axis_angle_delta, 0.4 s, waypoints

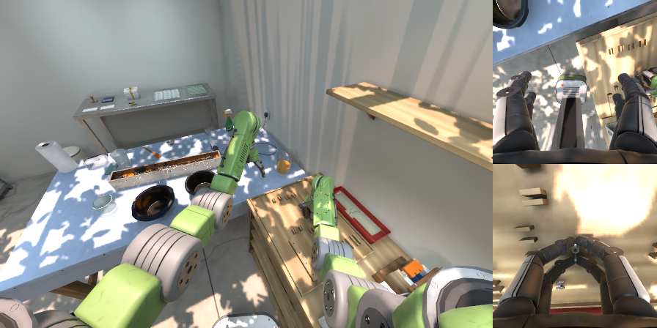R 558 -366 26, 0 0 -100, 95 30 0, 0, tips 18 -6 146, 18 8 147, -18 8 146, -18 -7 146. L 636 -38 293, 0 0 -100, 0 -100 0, 126, tips 18 74 147, 18 -74 147, -18 -74 147, -18 74 147. Base. Camera 118 -7 837, 73 -4 -69, -6 -100 0

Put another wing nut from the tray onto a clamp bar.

right position: 0.0 0.0 0.8; gripper: 0.0; thumb: 0.0 0.9 -0.4; index: 0.0 -1.3 -0.6; middle: 0.0 -0.9 -0.4; ring: 0.0 1.1 -0.5
left position: 0.0 0.0 0.0; rotation: -0.67 -0.74 -0.06 0.1
base: 0.0 0.0 0.0
